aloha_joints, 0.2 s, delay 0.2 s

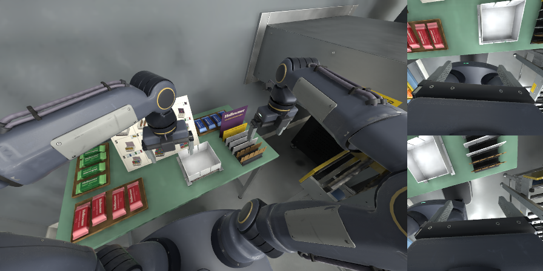R joints 48 -15 35 101 -11 87 -14, 303 -327 1163, 0 0 -100, 0 -100 0, 110. L joints -41 15 10 94 -15 88 54, 309 7 1164, 0 0 -100, 0 -100 0, 110. Torso joints 522. Base. Camera 46 -22 1533, 64 -18 -75, -27 -96 0
[-0.723, 0.258, 0.171, 1.638, -0.259, 1.531, 0.942, 1.00, 0.842, -0.270, 0.604, 1.756, -0.187, 1.523, -0.248, 1.00, 0.522, 0.000, 0.000, 0.000]

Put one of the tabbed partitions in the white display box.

[-0.723, 0.257, 0.172, 1.638, -0.259, 1.531, 0.943, 1.00, 0.842, -0.271, 0.603, 1.756, -0.186, 1.523, -0.249, 1.00, 0.522, 0.008, -0.001, -0.018]
